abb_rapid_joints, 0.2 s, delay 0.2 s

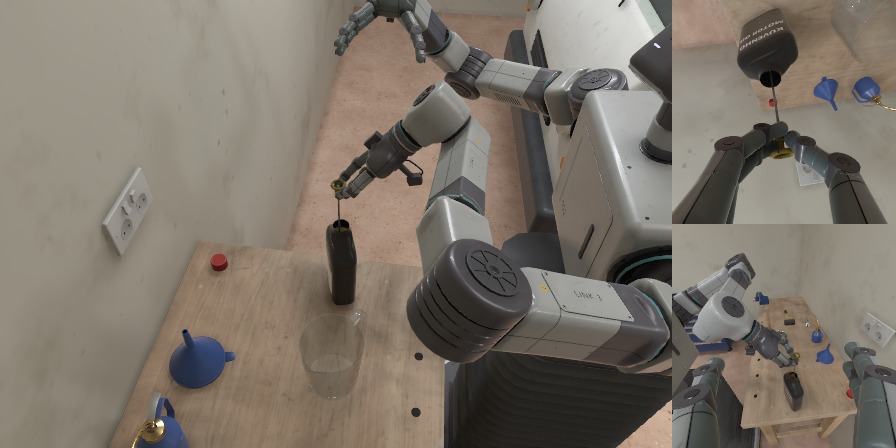R joints 64 45 -17 95 -63 90 -126, 477 -182 510, 8 92 -39, 100 -8 2, 126, tips 0 -75 146, 12 74 147, -12 74 147. L joints 119 21 -100 123 72 -90 3, 517 -10 316, 64 9 -77, 9 98 18, 0, tips 0 9 146, 12 -4 145, -12 -12 146. Torso joints 305. Camera 427 670 980, 10 -66 -74, -99 -15 0
T_ROB_R: MoveAbsJ [64.3,44.9,-16.7,95.0,-62.6,90.2,-125.8], vmax, fine, tool0;
T_ROB_R: g_MoveTo 126.1;
T_ROB_R: Set_thumb [0.0,-74.9,145.6];
T_ROB_R: Set_index [11.5,73.6,146.7];
T_ROB_R: Set_middle [-11.5,73.6,146.7];
T_ROB_L: MoveAbsJ [119.5,21.5,-99.8,123.1,71.6,-89.8,3.1], vmax, fine, tool0;
T_ROB_L: g_MoveTo 0.0;
T_ROB_L: Set_thumb [0.0,8.9,145.6];
T_ROB_L: Set_index [11.5,-3.8,145.1];
T_ROB_L: Set_middle [-11.5,-12.3,146.3];
Set_torso [305.1];

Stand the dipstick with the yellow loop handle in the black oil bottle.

T_ROB_L: MoveAbsJ [115.5,21.0,-103.7,123.6,66.5,-87.8,5.4], vmax, fine, tool0;
T_ROB_L: Set_thumb [0.0,5.1,144.1];
T_ROB_L: Set_index [11.5,-4.1,145.3];
T_ROB_L: Set_middle [-11.5,-5.3,144.3];
